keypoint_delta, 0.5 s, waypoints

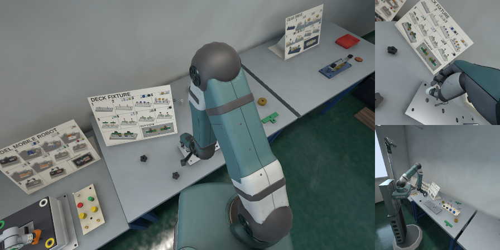R -6 801 367, -2 100 2, -45 -3 89, 7, tips 16 36 124, 24 56 125, 6 60 125. Base. Head 2 58. Camera 947, 0 85 53, 100 0 0

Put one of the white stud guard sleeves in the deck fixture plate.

R568498560497499505512500496t500517494i498492497m500489495 E500499
